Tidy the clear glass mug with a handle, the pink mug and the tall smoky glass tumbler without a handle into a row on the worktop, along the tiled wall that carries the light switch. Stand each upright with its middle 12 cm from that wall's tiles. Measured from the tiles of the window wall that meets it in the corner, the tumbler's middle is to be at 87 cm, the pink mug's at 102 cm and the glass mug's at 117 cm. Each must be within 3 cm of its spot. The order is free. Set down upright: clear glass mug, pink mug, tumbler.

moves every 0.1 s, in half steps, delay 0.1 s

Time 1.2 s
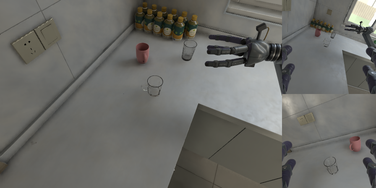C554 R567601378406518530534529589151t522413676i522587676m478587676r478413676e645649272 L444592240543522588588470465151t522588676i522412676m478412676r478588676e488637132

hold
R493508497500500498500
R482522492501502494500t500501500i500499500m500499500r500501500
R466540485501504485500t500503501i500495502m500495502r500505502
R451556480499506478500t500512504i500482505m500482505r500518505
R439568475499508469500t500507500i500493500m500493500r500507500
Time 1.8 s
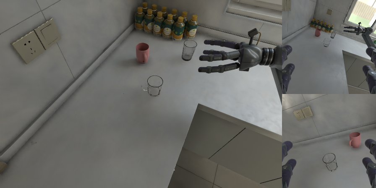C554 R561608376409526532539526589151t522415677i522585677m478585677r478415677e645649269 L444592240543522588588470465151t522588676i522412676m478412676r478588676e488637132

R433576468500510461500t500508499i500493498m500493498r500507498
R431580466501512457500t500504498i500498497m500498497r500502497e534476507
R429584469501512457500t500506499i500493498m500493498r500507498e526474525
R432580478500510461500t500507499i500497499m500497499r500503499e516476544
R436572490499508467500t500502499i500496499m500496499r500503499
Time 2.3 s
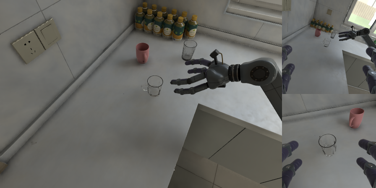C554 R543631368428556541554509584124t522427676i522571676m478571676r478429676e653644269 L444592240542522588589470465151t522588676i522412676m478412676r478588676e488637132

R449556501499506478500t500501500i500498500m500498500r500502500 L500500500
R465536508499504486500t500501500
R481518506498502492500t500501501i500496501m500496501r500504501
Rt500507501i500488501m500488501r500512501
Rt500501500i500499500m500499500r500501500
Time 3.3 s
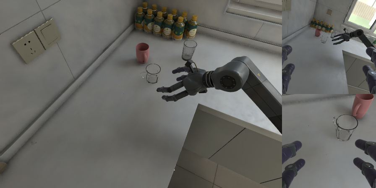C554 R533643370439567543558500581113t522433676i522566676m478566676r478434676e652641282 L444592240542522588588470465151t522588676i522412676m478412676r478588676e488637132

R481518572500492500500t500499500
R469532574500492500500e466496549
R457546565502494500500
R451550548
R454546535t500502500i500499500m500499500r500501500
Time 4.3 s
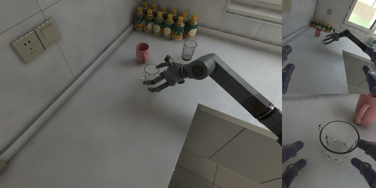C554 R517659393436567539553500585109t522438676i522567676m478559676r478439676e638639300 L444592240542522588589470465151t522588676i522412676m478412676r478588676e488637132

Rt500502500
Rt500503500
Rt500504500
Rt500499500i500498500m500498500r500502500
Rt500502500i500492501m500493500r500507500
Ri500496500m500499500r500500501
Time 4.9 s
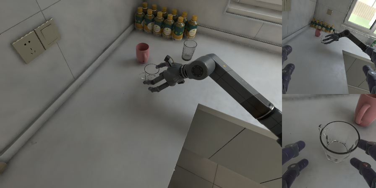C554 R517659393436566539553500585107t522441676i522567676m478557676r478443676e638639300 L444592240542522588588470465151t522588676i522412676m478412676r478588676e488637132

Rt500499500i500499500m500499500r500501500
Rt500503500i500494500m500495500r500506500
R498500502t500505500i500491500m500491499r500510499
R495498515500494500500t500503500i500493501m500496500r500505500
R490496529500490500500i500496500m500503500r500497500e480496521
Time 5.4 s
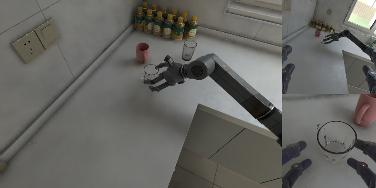C554 R517659394436566539552500585095t522445676i522559676m478548675r478452676e638639300 L444592240543522588588470465151t522588676i522412676m478412676r478588676e488637132

R489498533t500498500m500509501r500491501
R490500529t500498500m500508500
R495498515r500495500
hold
hold
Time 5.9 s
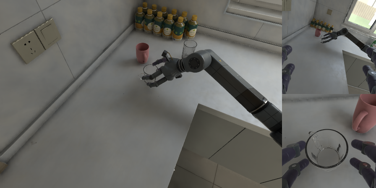C554 R514659400435567536549500587094t522443676i522557676m478557676r478444676e633638305 L444592240543522588588470465151t522588676i522412676m478412676r478588676e488637132

R496500499t500509500i500492500m500491500r500508500
R489500498t500512500i500488500m500488500r500512500
R492500500t500512500i500488500m500488500r500512500
R496500501t500511500i500488500m500488500r500512500
Rt500512500i500488500m500488500r500512500
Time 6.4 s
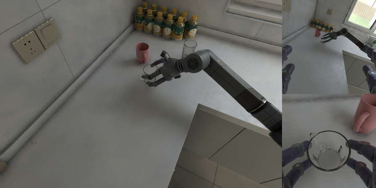C554 R513659400435567536549500587071t522455676i522545676m478546676r478455676e633637305 L444592240543522588588470465151t522588676i522412676m478412676r478588676e488637132

R500502500t500501500i500497500m500497500r500503500
R498502500t500504499i500492499m500494499r500507499
R498504500t500508498i500486497m500487498r500513497
R498504500t500511498i500484497m500485497r500515497
R498502500
R498496500i500485497
R500484500
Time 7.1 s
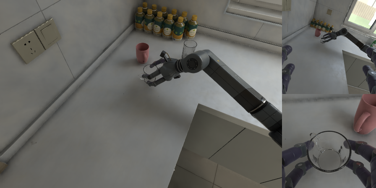C554 R513659400435566536549500587062t522460676i522541676m478541676r478460676e632637305 L444592240543522588588470465151t522588676i522412676m478412676r478588676e488637132

R500464500
R502450498
R502452498e498490509
R502462500e497494507
R500480500
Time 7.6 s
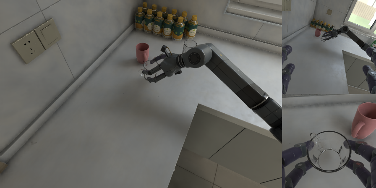C554 R513651400435567536549500587062t522460676i522541676m478541676r478460676e633635308 L444592240543522588588470465151t522588676i522412676m478412676r478588676e488637132

hold
hold
hold
R487496487
R472494474
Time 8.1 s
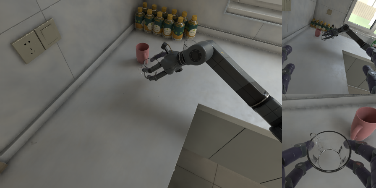C554 R512648400435567536549500587062t522460676i522541676m478541676r478460676e632635308 L444592240543522588588470465151t522588676i522412676m478412676r478588676e488637132

R452490457
R438488442500498500500e479504507
R427488428e471508507
R420488424500498500500e465506508
R415490423e459506509
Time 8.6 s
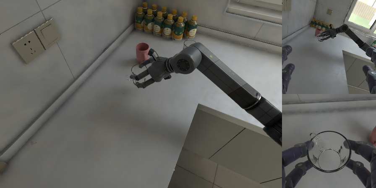C554 R496646385435567536548500588062t522460676i522541676m478541676r478460676e628635310 L444592240542522588589470465151t522588676i522412676m478412676r478588676e488637132

R415494421500498500500e454510506
R417496420500496502500e449512503
R419496422e445512502
R417496422e438514499
R415496423500496500500e431514495
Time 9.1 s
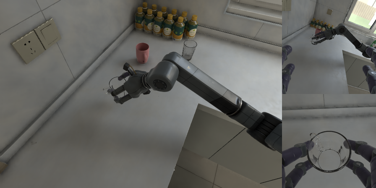C554 R473645363434566535547500588062t522460676i522541676m478541676r478460676e614638311 L444593240542522588589470465151t522588676i522412676m478412676r478588676e488637132

R417496422e428512491
R420494424e429512487
R419494422500498502500e427512484
R416496418500496502500e427504485
R417498420e433484503
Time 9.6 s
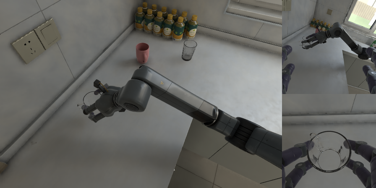C554 R449645342433566534545500589062t522460676i522541676m478541676r478460676e594641309 L444593240542522588589470465151t522588676i522412676m478412676r478588676e488637132

R418498424498498500500e436468518
R419498422498496500500e436458525
R419498420e434446527
R419498422e429444520
R420502424500498502500e425444511
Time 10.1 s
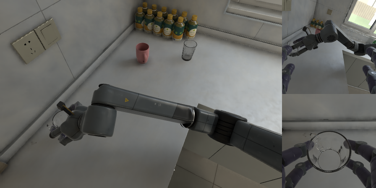C554 R426645320433567532543500590062t522460676i522541676m478541676r478460676e574632312 L444592240542522588589470465151t522588676i522412676m478412676r478588676e488637132

R417508422e421438503
R420514424498496500500e421434497
R430528436e430444489
R446538452e448462485
R470542474e472486486
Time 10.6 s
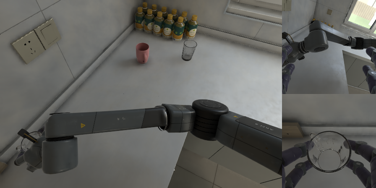C554 R404650300432567532542499591062t522460676i522541676m478541676r478460676e553616312 L444593240542522588589470465151t522588676i522412676m478412676r478588676e488637132

R490540490e492502492
R500532498e502504498
R502520498e503500503
R502510498e501498504
R502502500e503498503
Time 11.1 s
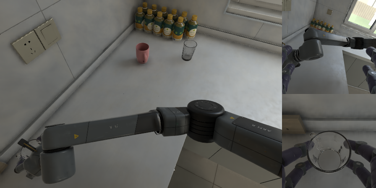C554 R402659297432567531542500591062t522460676i522541676m478541676r478460676e549614309 L444593240543522588588470465151t522588676i522412676m478412676r478588676e488637132

hold
hold
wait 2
R502500500t500505499i500492499m500493499r500507499
R502502498t499500500i500499500m500499500r500501500
R502500498t500498500i500501500m500502500r500499500
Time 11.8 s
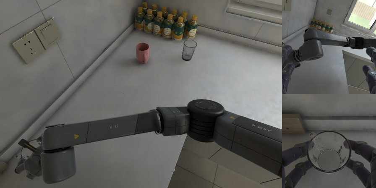C554 R402659297432567531541500591062t522460676i522541676m478541676r478459676e549614310 L444593240543522588588470465151t522588676i522412676m478412676r478588676e488637132

R503498497t500497500i500503500m500503500r500497500
R504498499t500496500i500504500m500504500r500496500
R504498499t500493500i500508500m500508500r500492500
Rt500485500i500515500m500515500r500485500
Rt500486500i500514500m500514500r500486500
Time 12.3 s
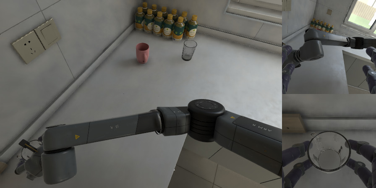C554 R402658297432567531541500591073t522454676i522546676m478546676r478455676e549614310 L444592240543522588588470465151t522588676i522412676m478412676r478588676e488637132

hold
hold
R513486495i500501500
R530472487
R548458485
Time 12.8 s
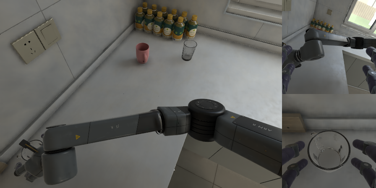C554 R403658296432567531541500591100t522441676i522560676m478559676r478441676e550614311 L444593240543522588588470465151t522588676i522412676m478412676r478588676e488637132

R561452490
R578452520500504500500
R591460551500508500500
R592472574500510500500
R588482583502510500500
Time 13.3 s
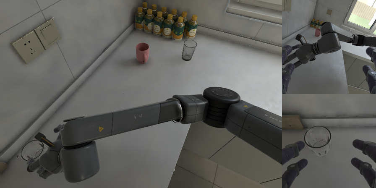C554 R422646300432566533544500590100t522440676i522560676m478559676r478441676e564611322 L444592240543521588588470465151t522588676i522412676m478412676r478588676e488637132

R584486590502512500500
R580486593500514500500t500499500i500501500m500501500r500499500
R580488595500514500500
R581488597502514500500t500498500i500502500m500502500r500497500
R579492595502516500500m500502500
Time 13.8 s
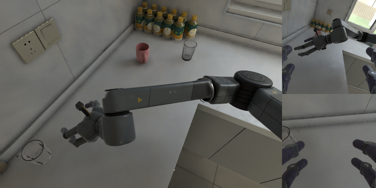C554 R445641324436565541553500585101t522440676i522560676m478560676r478441676e589605333 L444592240543521588588470465151t522588676i522412676m478412676r478588676e488637132

R576492594500516500500t500497500i500504500m500504500r500496500
R574496592500516500500
R571494591502516502500t500497500i500503500m500503500r500497500
R571498591502516500500t500497500i500503500m500503500r500497500
R570496593502516502500t500497500i500503500m500503500r500497500
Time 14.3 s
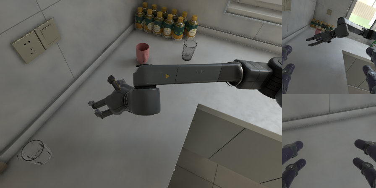C554 R467640351442564550565500576108t522436676i522564676m478564676r478437676e610595336 L444592240543521588588470465151t522588676i522412676m478412676r478588676e488637132

R571496597502516502500t500497500m500503500r500497500
R573496598500516500500i500502500
R574498600500516500500
R574498600502514502500
R572500601502514502500
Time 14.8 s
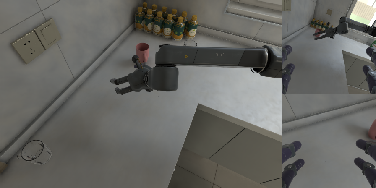C554 R487639378449562559576500565115t522433676i522567676m478567676r478433676e626584335 L444592240543521588588470465151t522588676i522412676m478412676r478588676e488637132

R570502601500512500500
R566506602500512500500
R563508601502512502500
R555510592502510502500
R546510580500508500500
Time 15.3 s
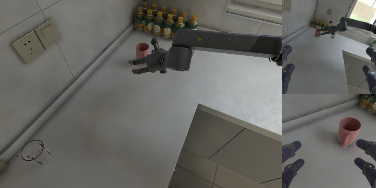C554 R505640407456561566583500556115t522433676i522567676m478567676r478433676e634576333 L444592240543522588588470465151t522588676i522412676m478412676r478588676e488637132

R532510561500506500500
R515508542
R505506521502502500500
hold
hold
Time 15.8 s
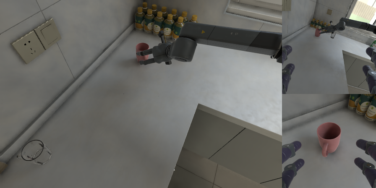C554 R513642422459561568586500552115t522433676i522567676m478567676r478433676e634576333 L444592240542522588589470465151t522588676i522412676m478412676r478588676e488637132

hold
hold
hold
R490510512
R482520529
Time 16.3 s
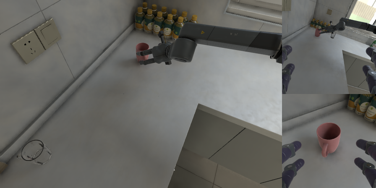C554 R513643422459561568586500552115t522433676i522567676m478567676r478433676e634577333 L444592240543522588588470465151t522588676i522412676m478412676r478588676e488637132

R473534545
R467544554
R468544550
R475536543t500506500i500497500m500496500r500503500
R482524531i500490500m500490500r500510500
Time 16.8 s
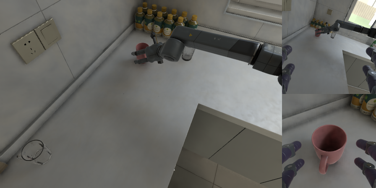C554 R505653435459561568586500552115t522433676i522567676m478567676r478433676e622589336 L444593240542522588589470465151t522588676i522412676m478412676r478588676e488637132

R488516519m500495500
R494506510i500496500m500495500r500504500
Ri500497500m500497500r500502500
R500498500t500501500
R500500500t500503500
Rt500501500m500498500r500502500
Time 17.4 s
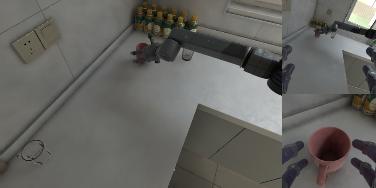C554 R502656438459561568586500552099t522439676i522557676m478558676r478442676e617593336 L444592240543522588588470465151t522588676i522412676m478412676r478588676e488637132

Rt500505500i500493500m500492500r500508500
R498500500t500506500i500495500m500494500r500505500
R498502500t500512500i500489500m500488500r500511500
Rt500510500i500488500m500488500r500512500
R500502502t500510500i500488500m500488500r500512500
Rt500511500i500495500m500495500r500505500
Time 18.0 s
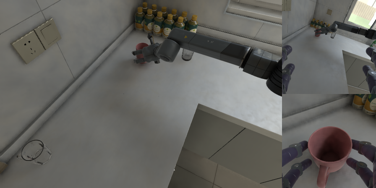C554 R502656439459561568586500552077t522451676i522547676m478546676r478453676e616594336 L444592240543522588588470465151t522588676i522412676m478412676r478588676e488637132

R498500502t500505500m500499500
Rt500502499i500493499m500494499r500507499
Rt500505499i500485497m500486498r500512498
R500502502t500509498i500480496m500481496r500517497
R500498502i500483497m500483497r500516497
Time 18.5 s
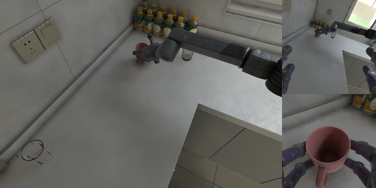C554 R502657439459561568586500552068t522455676i522542676m478541676r478458676e616594336 L444592240543522588588470465151t522588676i522412676m478412676r478588676e488637132

R498490500t500510498m500485497
R498478500i500485497
R500460502
R500452500
R500460498
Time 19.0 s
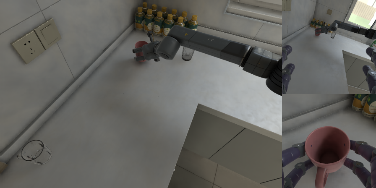C554 R502652440459561568586500552066t522455676i522541676m478540676r478458676e616593336 L444593240543522588588470465151t522588676i522412676m478412676r478588676e488637132

R500474498
R500486500
hold
R500498500
hold
R497498495
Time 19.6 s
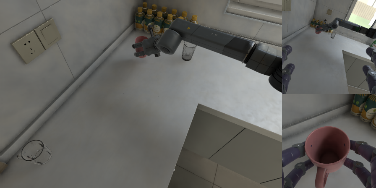C554 R502646439459561568586500552066t522455676i522541676m478540676r478458676e617591336 L444592240543522588588470465151t522588676i522412676m478412676r478588676e488637132

R486496483500498500500
R472492467500496500500e495492503
R456488448500494500500
R444488431500492500500
R435490418500490500500
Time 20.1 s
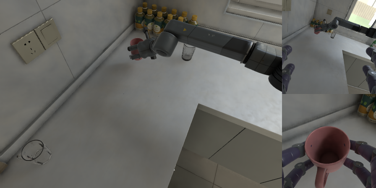C554 R494644430457561567584500555066t522455676i522541676m478540676r478458676e616590337 L444592240543522588588470465151t522588676i522412676m478412676r478588676e488637132

R430490415500488500500
R428494414498486500500
R427498412498484500500
R427498410500484500500
R429498409500484500500
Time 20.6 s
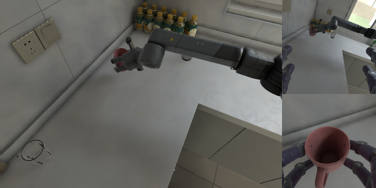C554 R474643406448561560576500565066t522455676i522541676m478540676r478458676e611593337 L444592240543522588588470465151t522588676i522412676m478412676r478588676e488637132

R429496411500482500500
R427496412500482500500
R425496412500484500500
R425498412500484500500
R427502410500482500500
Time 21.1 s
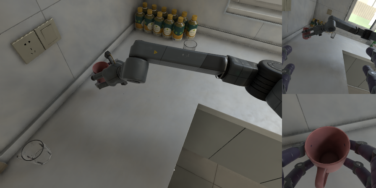C554 R454642381440561552565500576066t522455676i522541676m478540676r478458676e601598336 L444592240542522588589470465151t522588676i522412676m478412676r478588676e488637132

R429502409500482502500
R427502412498484502500
R427504412498486500500
R427506412500486500500
R429506413500486500500
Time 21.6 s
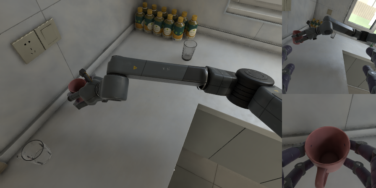C554 R433643356432561541553500585066t522455676i522541676m478540676r478458676e586604333 L444592240542522588589470465151t522588676i522412676m478412676r478588676e488637132

R429510413500488500500
R433518421500490500500
R442530431500492502500
R460540448500494502500
R483544469
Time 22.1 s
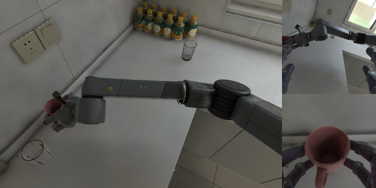C554 R415649334429561535544500590066t522455676i522541676m478540676r478458676e569609326 L444593240542522588588470465151t522588676i522412676m478412676r478588676e488637132

R497538488
R502528498
R502518498
hold
hold
